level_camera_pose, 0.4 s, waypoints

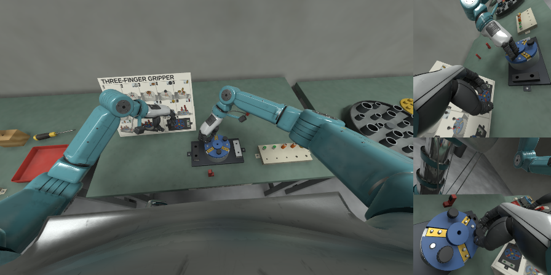R 11 549 335, 1 100 1, -84 2 -55, 14, tips 13 33 124, 24 62 125, 6 61 124. L -173 480 357, 0 100 0, -71 0 -70, 30, tips 15 -24 124, 24 -70 125, 6 -69 125. Base. Camera 651, 0 85 53, 100 0 0
R503637334501600501416502445014t500500500i500500500m500500500 L457620339500600500429500430030t500500500i500500500m500500500 B500500500

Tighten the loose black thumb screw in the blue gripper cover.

R503637333501600500405501531000t505510498i499495499m500496499 Lm500499500
